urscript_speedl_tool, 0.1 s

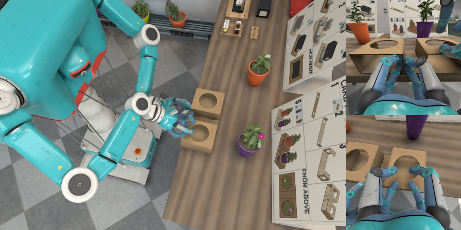R -9 807 373, 76 64 -10, -54 54 -64, 36, tips 0 -25 123, 24 0 123, 0 24 123, -25 0 123. L 3 857 465, 96 0 -27, -19 -70 -69, 6, tips 0 9 123, 11 0 124, 0 -10 123, -9 0 123. Base. Camera 883, -7 88 47, 100 8 0

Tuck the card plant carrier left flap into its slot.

speedl(in_tool([0.000, 0.000, 0.000, 0.00, 0.00, 0.00]), a=5) # right
rq_move(171) # right
set_thumb([0.000, 0.000, 0.000]) # right
set_index([0.000, 0.000, 0.000]) # right
set_middle([0.000, 0.000, 0.000]) # right
set_ring([0.000, 0.000, 0.000]) # right
speedl(in_tool([0.000, 0.000, 0.000, 0.00, 0.00, 0.00]), a=5) # left
rq_move(248) # left
set_thumb([0.000, 0.000, 0.000]) # left
set_index([0.000, 0.000, 0.000]) # left
set_middle([0.000, 0.000, 0.000]) # left
set_ring([0.000, 0.000, 0.000]) # left
set_base([0.000, 0.000, 0.00])
